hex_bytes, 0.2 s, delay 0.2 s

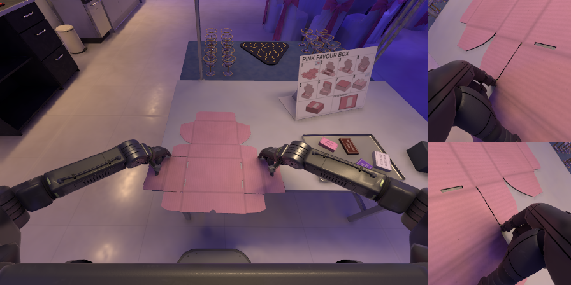R 215 621 351, 4 100 -9, -37 9 92, 58, tips 13 -11 103, 13 84 105, 5 36 63, -9 34 55, -18 33 51. L -213 622 354, -4 100 -9, -37 -10 -92, 61, tips 13 11 103, 13 -90 103, 5 -36 63, -8 -34 55, -18 -32 50. Base. Head 0 53. Camera 1414, 0 80 60, 100 0 0

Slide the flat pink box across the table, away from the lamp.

7FE80780380080080041380080080080080E7F88008008008008008008008008007FC7F880480080080044F80080080080680F8028008008008008008008008008007CB7FE7FF800800
